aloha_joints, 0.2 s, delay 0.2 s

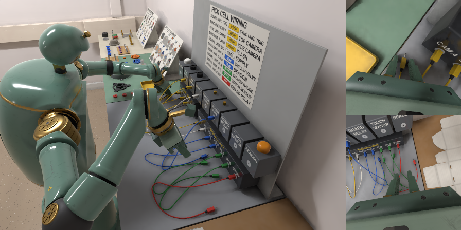R joints 118 84 -73 126 128 -113 79, 455 -379 257, 50 0 -87, 0 -100 0, 22. L joints 67 53 -57 103 75 -103 99, 602 340 21, 46 20 -87, 41 -91 0, 29. Torso joints 228. Camera 281 -844 742, 23 78 -58, 96 -29 0
[1.164, 0.919, -0.995, 1.805, 1.301, -1.793, 1.720, 0.26, 2.063, 1.470, -1.275, 2.207, 2.226, -1.980, 1.384, 0.20, 0.228]

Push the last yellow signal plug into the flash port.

[1.159, 0.919, -0.995, 1.804, 1.293, -1.786, 1.718, 0.00, 2.063, 1.471, -1.275, 2.208, 2.226, -1.980, 1.384, 0.20, 0.228]
